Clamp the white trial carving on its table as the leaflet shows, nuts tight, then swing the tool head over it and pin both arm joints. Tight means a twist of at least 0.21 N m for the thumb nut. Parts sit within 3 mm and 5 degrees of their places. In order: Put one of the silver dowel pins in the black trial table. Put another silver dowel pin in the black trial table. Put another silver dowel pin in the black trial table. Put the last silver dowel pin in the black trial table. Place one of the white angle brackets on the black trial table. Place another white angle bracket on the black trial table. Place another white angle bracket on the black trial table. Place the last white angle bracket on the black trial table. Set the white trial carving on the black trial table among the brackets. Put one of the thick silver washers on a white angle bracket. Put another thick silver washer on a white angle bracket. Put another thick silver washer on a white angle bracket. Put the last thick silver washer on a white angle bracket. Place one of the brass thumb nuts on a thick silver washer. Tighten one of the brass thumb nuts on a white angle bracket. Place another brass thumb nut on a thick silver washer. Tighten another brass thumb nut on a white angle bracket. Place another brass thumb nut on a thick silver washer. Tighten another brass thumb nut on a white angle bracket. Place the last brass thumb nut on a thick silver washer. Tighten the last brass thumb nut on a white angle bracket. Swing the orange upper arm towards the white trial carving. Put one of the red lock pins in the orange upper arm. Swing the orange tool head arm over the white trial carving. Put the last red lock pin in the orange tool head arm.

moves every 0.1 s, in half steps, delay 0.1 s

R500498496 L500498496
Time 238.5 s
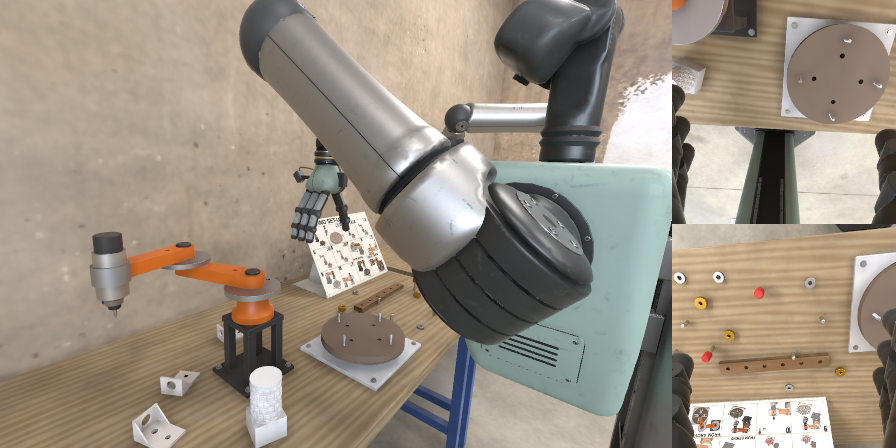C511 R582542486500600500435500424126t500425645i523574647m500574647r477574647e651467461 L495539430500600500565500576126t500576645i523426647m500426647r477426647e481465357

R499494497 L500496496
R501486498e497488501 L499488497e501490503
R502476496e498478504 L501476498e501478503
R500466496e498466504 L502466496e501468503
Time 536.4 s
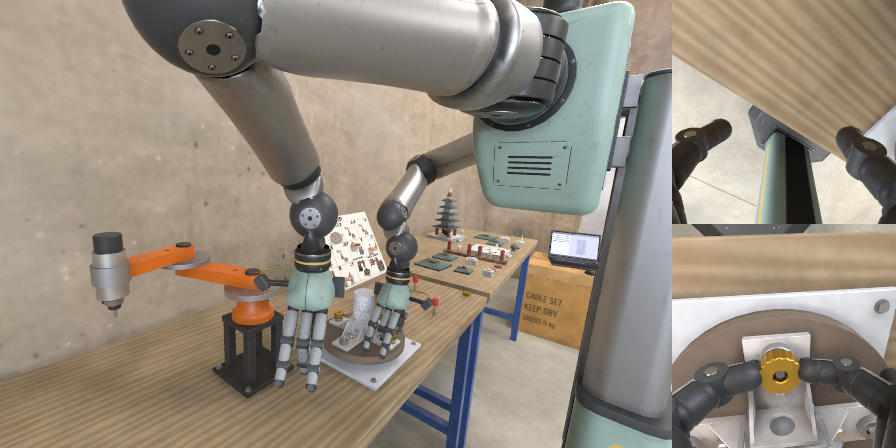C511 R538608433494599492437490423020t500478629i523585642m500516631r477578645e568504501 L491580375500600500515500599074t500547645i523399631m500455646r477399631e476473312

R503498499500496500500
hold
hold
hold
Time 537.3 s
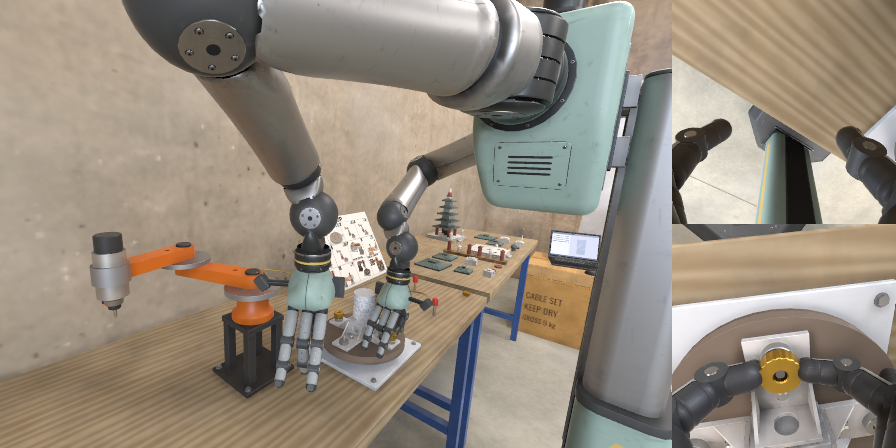C511 R538608433493599492431490428020t500478629i523585642m500516631r477578645e569505501 L491580375500600500515500599074t500547645i523399631m500455646r477399631e476473312

R504498500500522500500
R503498499502522501500
hold
R504498500500506500500
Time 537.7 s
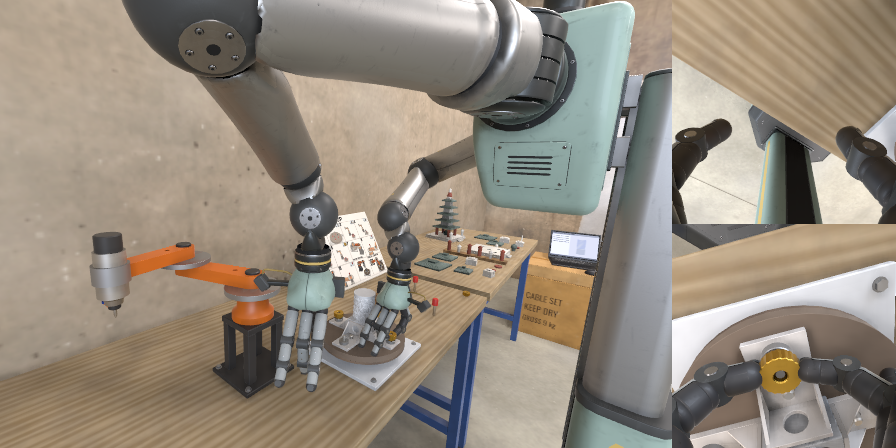C511 R538608433492599494424490436020t500478629i523585642m500516631r477578645e570507501 L491580375500600500515500599074t500547645i523399631m500455646r477399631e476473312

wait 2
Rt500507497m500488494
Rt500501500m500499500
Rt500499500m500500501
Rm500500499
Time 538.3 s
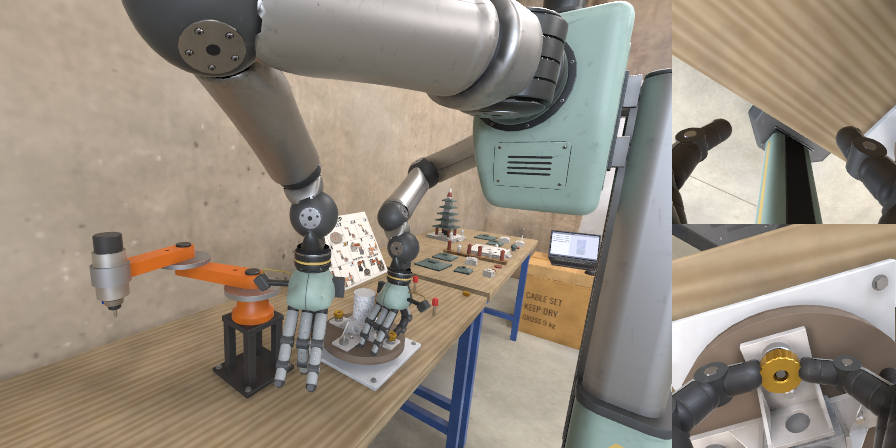C511 R538608433493599493424490436023t500477629i523585642m500518632r477578645e570507501 L491580375500600500515500599074t500547645i523399631m500455646r477399631e476473312

R503500499t500499499m500500499
Rt500499499m500500499
Rt500495500i500501499m500504499r500502499
Rt500491500i500509494m500511499r500513493
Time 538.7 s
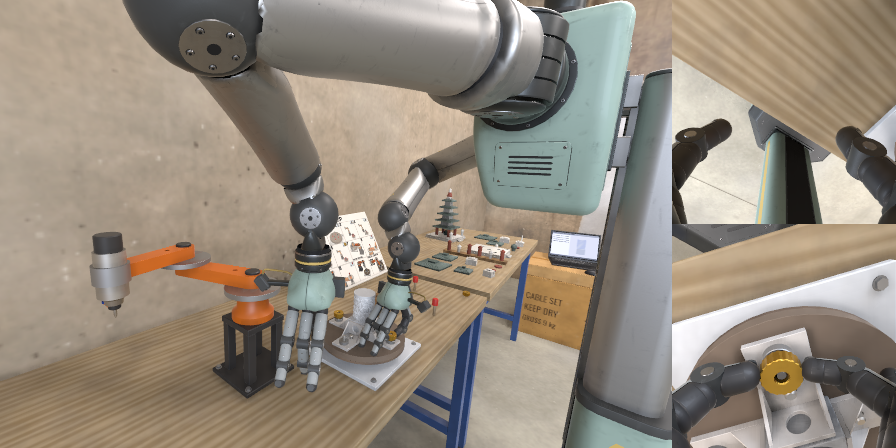C511 R538608433492599493423490437028t500474629i523585642m500520631r477579645e570507501 L491580375500600500515500599074t500547645i523399631m500455646r477399631e476473312

Rt500491500i500513491m500512499r500517490
Rt500496500i500514490m500507500r500517489
Rt500500501i500508494m500502500r500513491
Rt500503500i500505495r500509493
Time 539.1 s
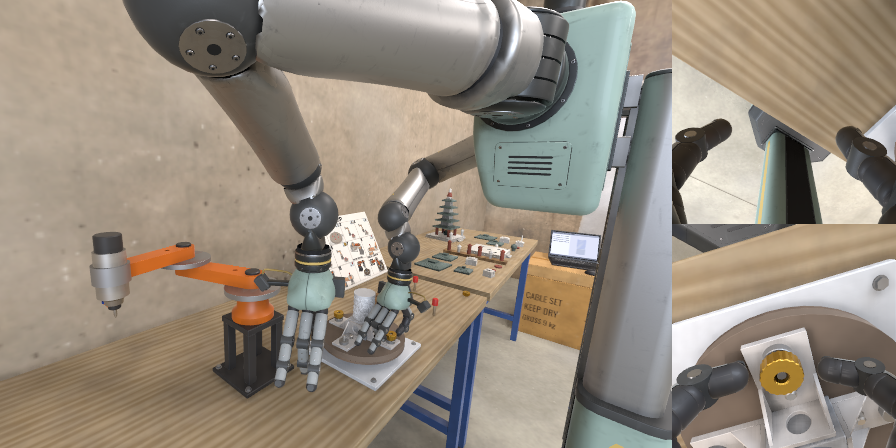C511 R538608433492599493423490437042t500469629i523599633m500529630r477598633e570507501 L491580375500600500515500599074t500547645i523399631m500455646r477399631e476473312

Ri500504496m500499500r500506495
hold
R502490501r500504497
R501474498
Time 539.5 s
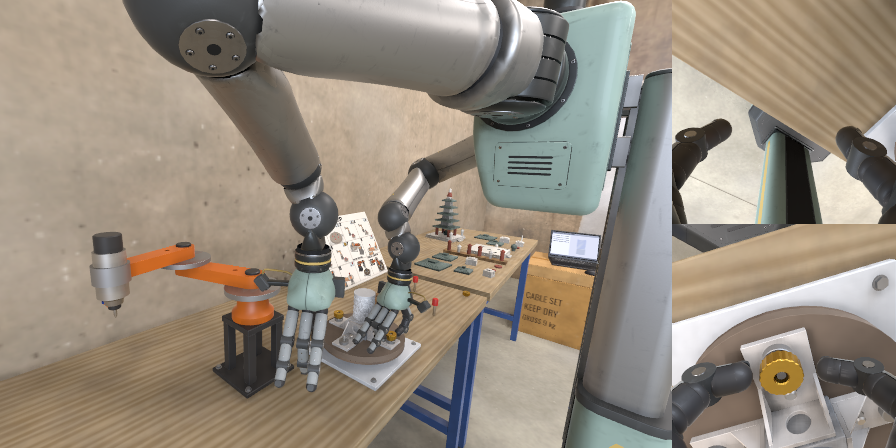C511 R538606433492599493423490437039t500471628i523598633m500528630r477601631e570507501 L491580375500600500515500599074t500547645i523399631m500455646r477399631e476473312

R503450499r500503497e489470508
R507428504e489454517
R515412518e494438527
R527406533e500416534
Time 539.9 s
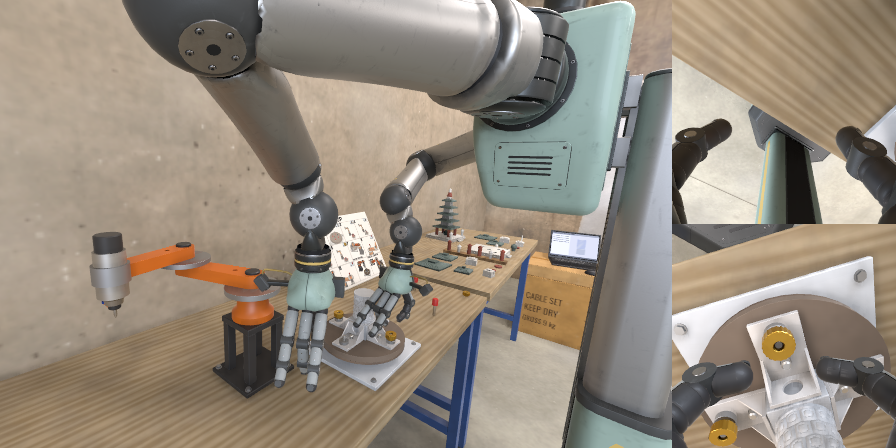C511 R540590435492599493423489437039t500471628i523598633m500528630r477603629e568497505 L491580375500600500515500599074t500547645i523399631m500455646r477399631e476473312

R541412550e520414547
R554430564501500498500e548438558
R562448573e577468568
R570466580501500498500
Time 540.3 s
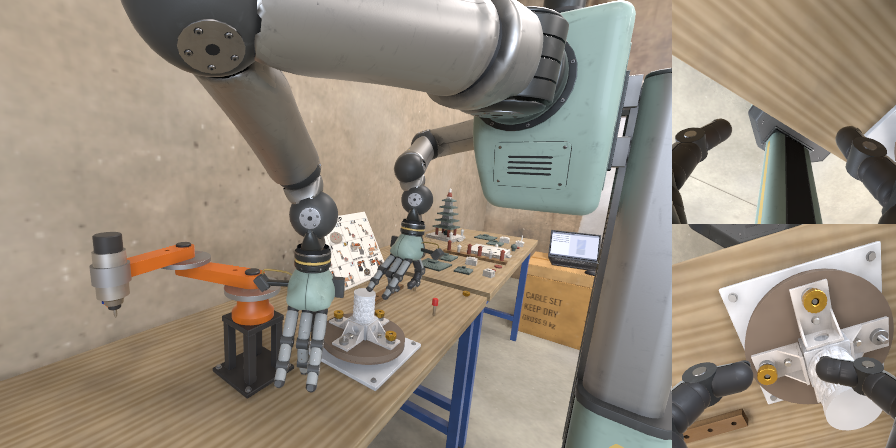C511 R552576450492599494423490437039t500471628i523598633m500528630r477603629e579484517 L491580375500600500515500599074t500547645i523399631m500455646r477399631e476473312

R573484584
R573498584
R572508581501500498500
R573514579
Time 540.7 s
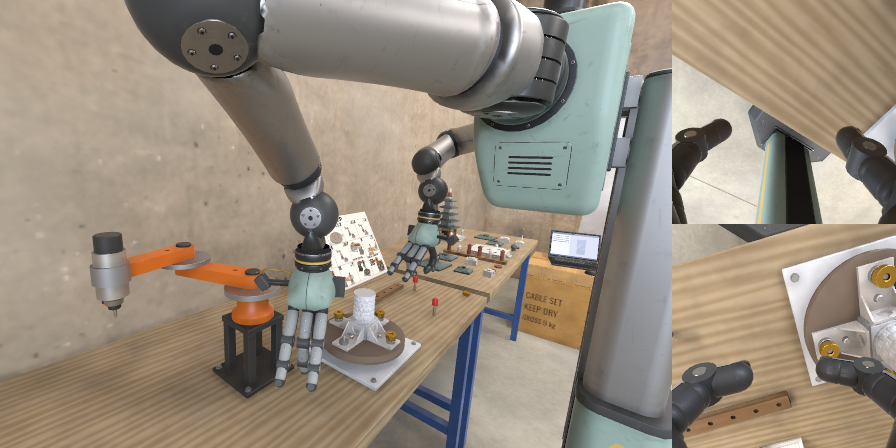C511 R567576468493600494423491437039t500471628i523598633m500528630r477603629e605481530 L492580375500600500515500599074t500547645i523399631m500455646r477399631e476473312

R572520581501500498500e633490523
R572524581501500498500
R570526580
R571528578
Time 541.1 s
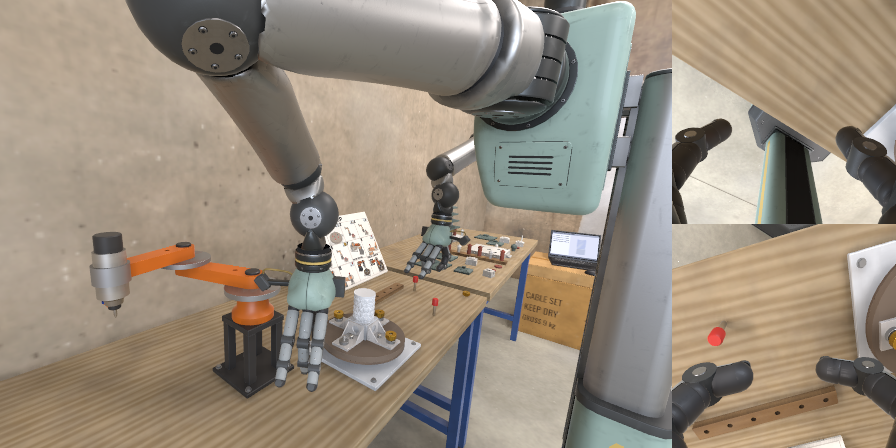C511 R581581483494600494423492437039t500471628i523598633m500528630r477603629e635480532 L492580375500600500515500599074t500547645i523399631m500455646r477399631e476473312

R569528577503500499500
R569530577
R569530577
R570528580
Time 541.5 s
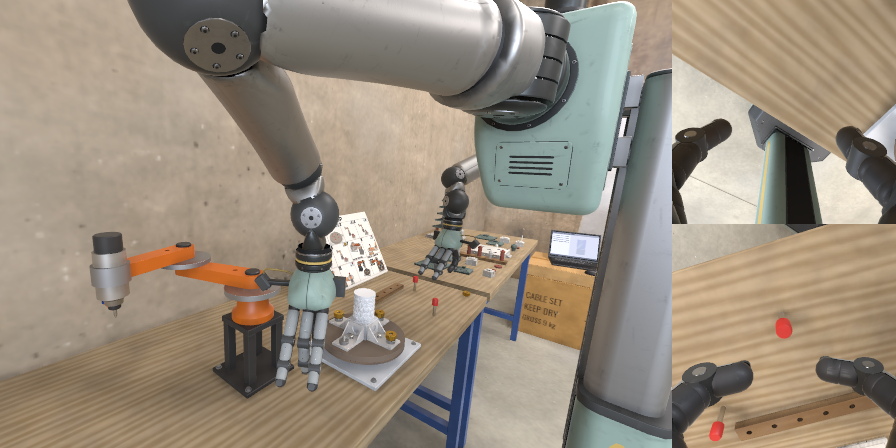C511 R598588502494600495423493437039t500471628i523598633m500528630r477603629e660479527 L492579375500600500515500599074t500547645i523399631m500455646r477399631e476473312

R572528581501498498500
R575528580
R576528578
R573528579
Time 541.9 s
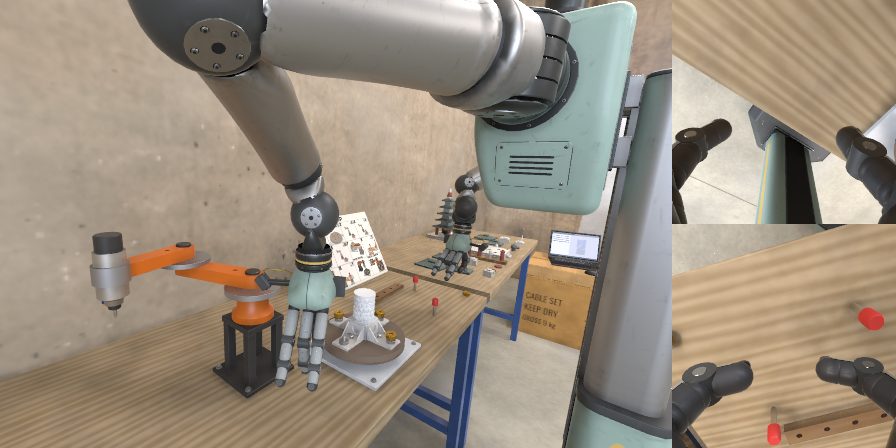C511 R614595520495600495424493436039t500471628i523598633m500528630r477603629e674476519 L492579375500600500515500599074t500547645i523399631m500455646r477399631e476473312

R573530579503500499500
R572532581
R565538577
R555546569
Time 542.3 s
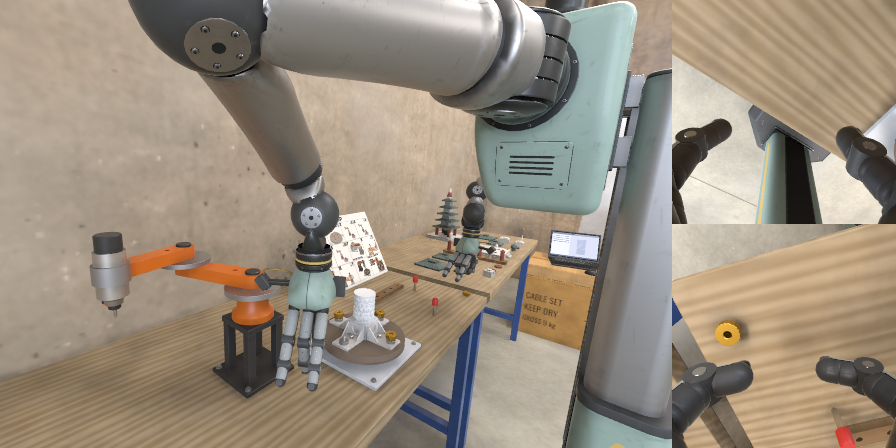C511 R628603537495600496424494436039t500471628i523598633m500528630r477603629e678476517 L492579375500600500515500599074t500547645i523399631m500455646r477399631e476473312

R539554549503500499500
R522556526
R507548508
R504536502
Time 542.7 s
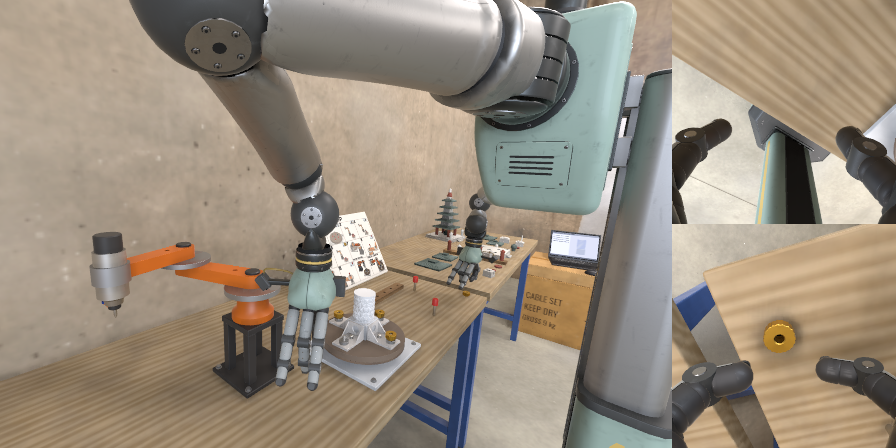C511 R632614543496600497424495436039t500471628i523598633m500528630r477603629e672480520 L492579375500600500515500599074t500547645i523399631m500455646r477399631e476473312

R501520498e480506512
hold
R498498499
hold
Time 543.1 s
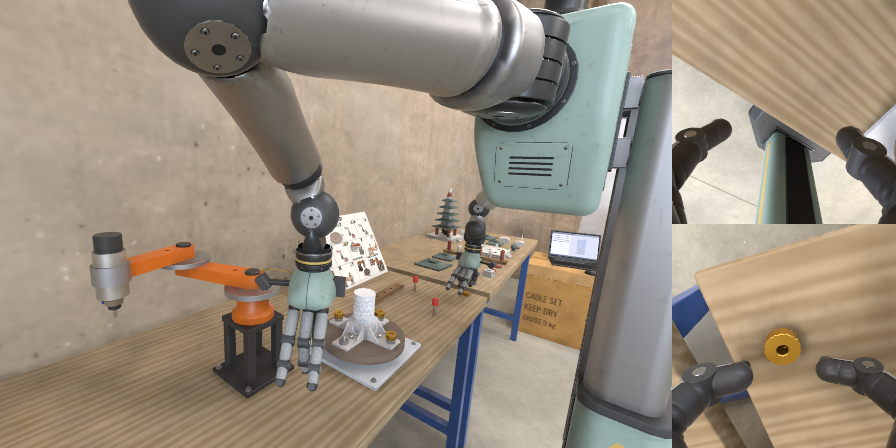C511 R632616542496600497423495436039t500471628i523598633m500528630r477603629e669481522 L492579375500600500515500599074t500547645i523399631m500455646r477399631e476473312

hold
hold
hold
R499498497
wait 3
R499502497
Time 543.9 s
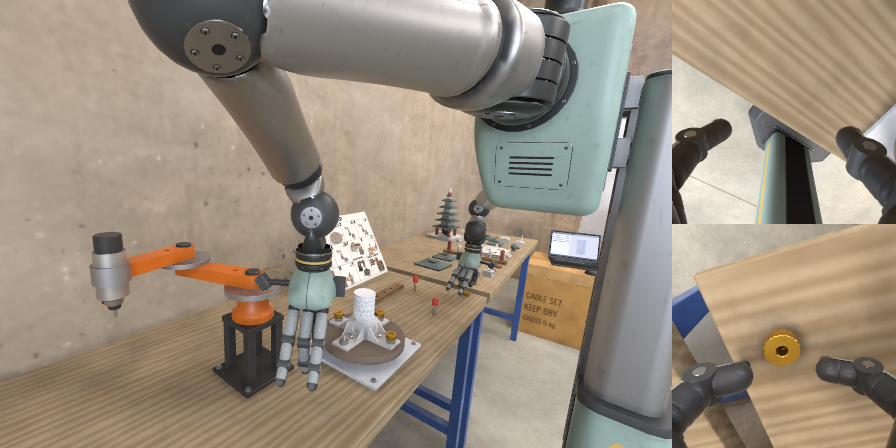C511 R632616542496600497423495436039t500471628i523598633m500528630r477603629e669481522 L492579375500600500515500599074t500547645i523399631m500455646r477399631e476473312

R499506497
R500508496
R500508496
R500510496
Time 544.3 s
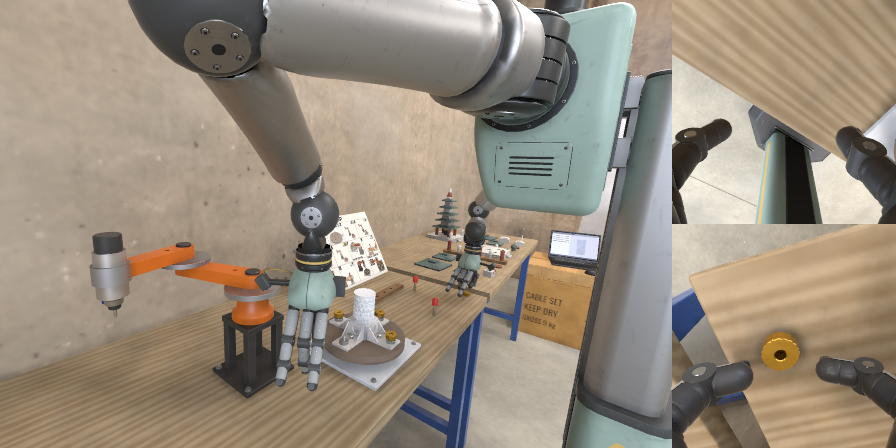C511 R632618542496600497423495436039t500471628i523598633m500528630r477603629e668482522 L492579375500600500515500599074t500547645i523399631m500455646r477399631e476473312

R501510498
R501510498501500498500e496512500
R501510498
R501510498
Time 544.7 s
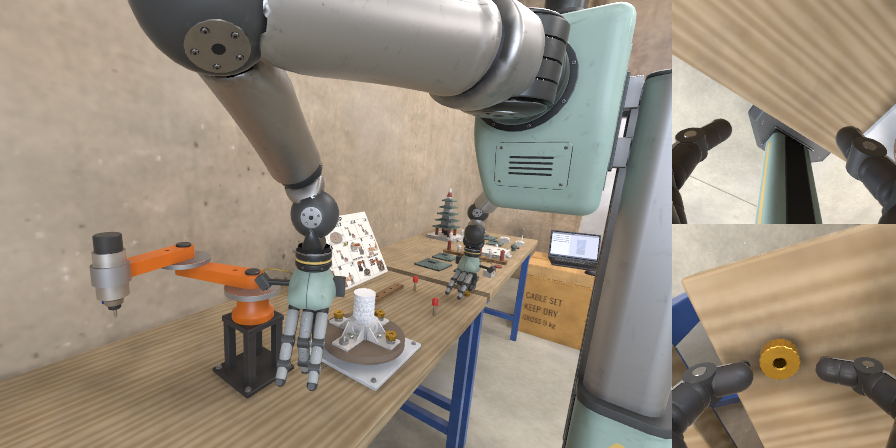C511 R632621542497600497423496436039t500471628i523598633m500528630r477603629e667484522 L492579375500600500515500599074t500547645i523399631m500455646r477399631e476473312

R498508499
R501510498
R501510498
R501508498
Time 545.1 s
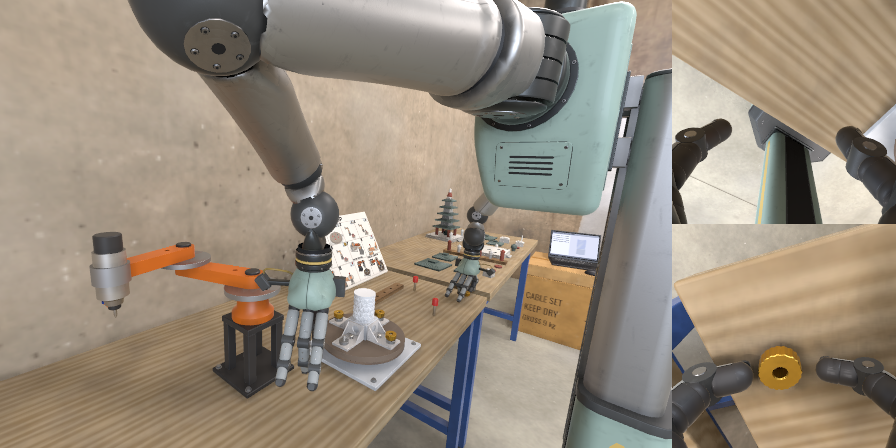C511 R632623542497600497423496436039t500471628i523598633m500528630r477603629e665485523 L492579375500600500515500599074t500547645i523399631m500455646r477399631e476473312

hold
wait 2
Rt500504500m500496500
Rt500507500m500493500
R501500498t500510500m500490500
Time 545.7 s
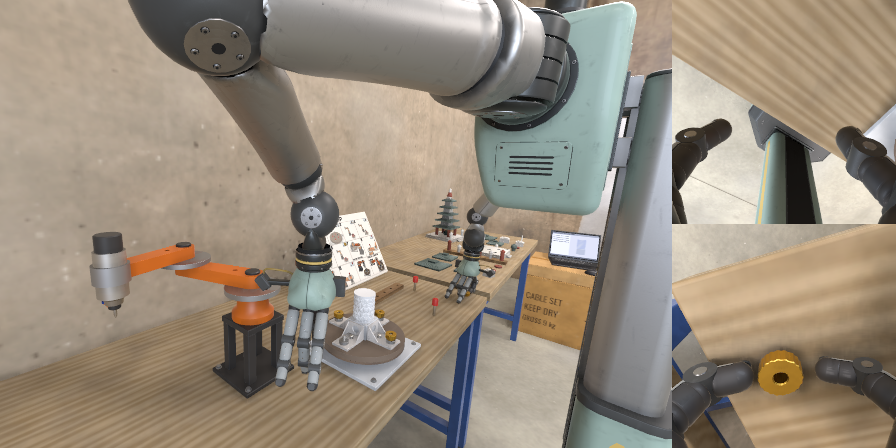C511 R632624542497600497423496436034t500473629i523598633m500525630r477603629e665485523 L492579375500600500515500599074t500547645i523399631m500455646r477399631e476473312

Rt500510500m500489500
Rt500508500m500495500
Rt500495500m500499500
Rt500496499i500503498m500496498r500497502
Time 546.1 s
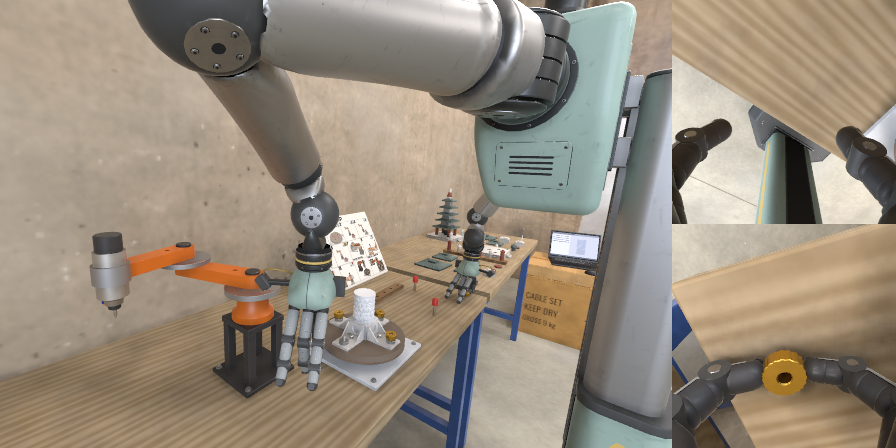C511 R632624542497600497423496436024t500478629i523598633m500520631r477603629e665486523 L492579375500600500515500599074t500547645i523399631m500455646r477399631e476473312

Rt500497498i500499501m500494497r500494505
Rt500502498i500496503m500493497r500494505
R501498498t500504499i500494505r500494505
Ri500494504m500496499r500494505
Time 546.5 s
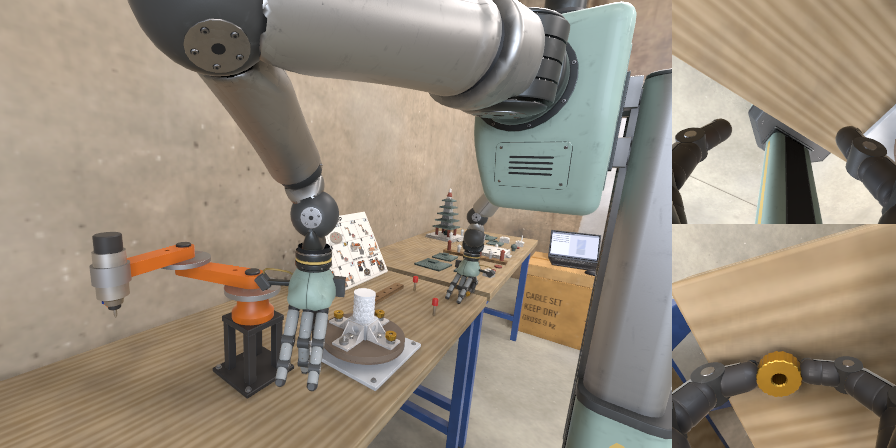C511 R632624542497600497423496436022t500476628i523596635m500516630r477597634e665486523 L492579375500600500515500599074t500547645i523399631m500455646r477399631e476473312

Rt500504499i500495504r500493505
Rr500493504
R501488498i500495503m500495498r500493504
R501474498500502500500i500498501r500493504
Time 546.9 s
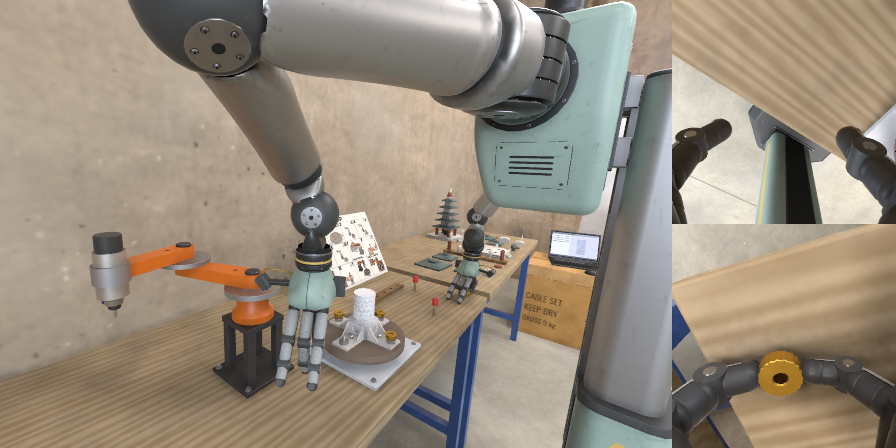C511 R632622542497600497423496436022t500477629i523590639m500517630r477588639e666485523 L492579375500600500515500599074t500547645i523399631m500455646r477399631e476473312

R496454495500504500500
R491432488500508500500i500497501r500495503
R480422475500512500500
R461420458500516500500i500495503
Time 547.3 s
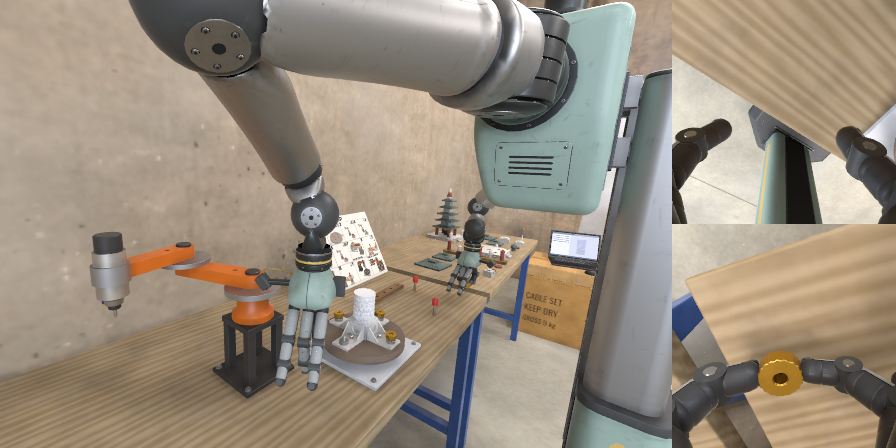C511 R628608538496600497419495442022t500477629i523587641m500517630r477583642e673479520 L492579375500600500515500599074t500547645i523399631m500455646r477399631e476473312

R445430447498516499500i500495503
R433444440498518499500
R426456436500518500500
R425466433500518500500
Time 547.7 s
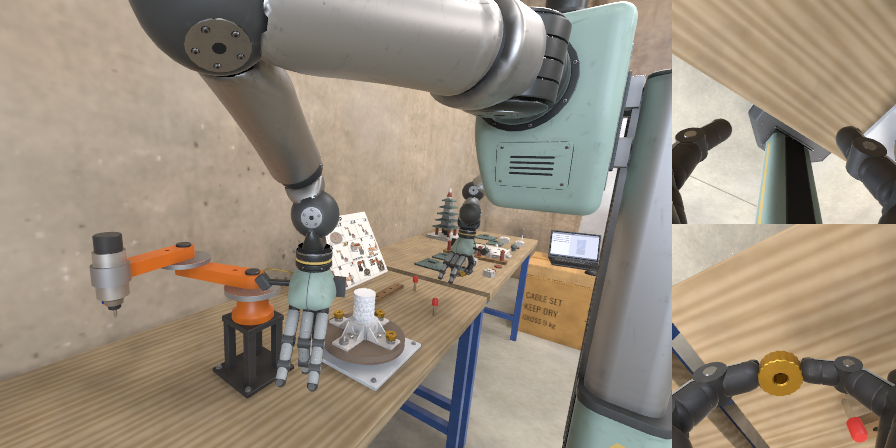C511 R615598527496600498413495452022t500477629i523583643m500517630r477583643e674477519 L492579375500600500515500599074t500547645i523399631m500455646r477399631e476473312

R425470429500518500500
R426470427500518500500e443512528
R427470430500516500500e435510530
R426472432500516500500e425512532
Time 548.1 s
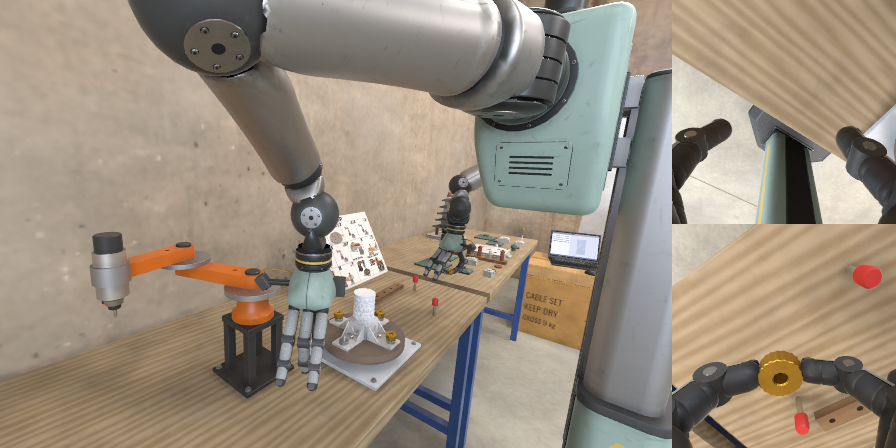C511 R599591512496600499407496463022t500477629i523583643m500517630r477583643e663479525 L492579375500600500515500599074t500547645i523399631m500455646r477399631e476473312

R426476427498518499500e416518531
R428474428497518501500e406514526
R427470430499518502500e397512521
R428470433500518500500
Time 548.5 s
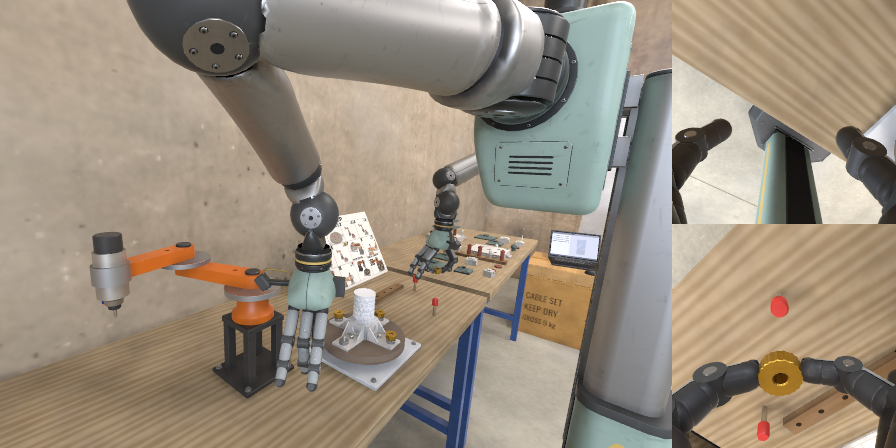C511 R580585495495600499403495478022t500477629i523583643m500517630r477583643e644482531 L492579375500600500515500599074t500547645i523399631m500455646r477399631e476473312

R428472433500516500500
R426472432500516500500
R426474432500518500500e369490496
R424474431498518499500e362474485
